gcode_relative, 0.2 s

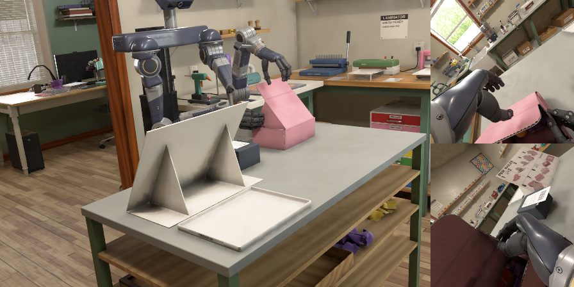R 562 -48 982, 94 33 -7, 33 -94 0, 0, tips 16 38 124, 22 51 125, 5 52 125, -12 50 122, -26 49 109. L 600 16 1121, 21 0 -98, -98 1 -21, 60, tips 15 -9 125, 21 -84 125, 4 -84 125, -13 -85 122, -27 -87 109. Base. Camera 1645 -1496 1385, -66 70 -27, 74 66 -9

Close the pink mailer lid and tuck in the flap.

T1 G91 G1 X0.0 Y0.0 Z0.0 A0.0 B0.0 C0.0 S0.2
T2 G91 G1 X1.1 Y-0.4 Z-0.5 A0.0 B0.0 C0.0 S60.0
